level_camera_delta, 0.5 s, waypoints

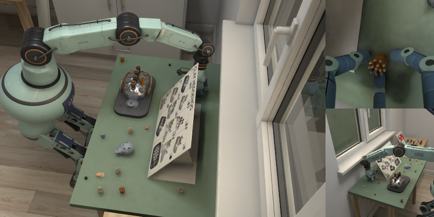R 174 1192 1052, -12 96 -25, 42 27 87, 35, tips 0 -26 147, 22 12 146, -22 12 146. Base. Camera 1210, 2 78 63, 100 -2 0

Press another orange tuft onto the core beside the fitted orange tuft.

R500502500500500500484t500510499i494497500m507496500
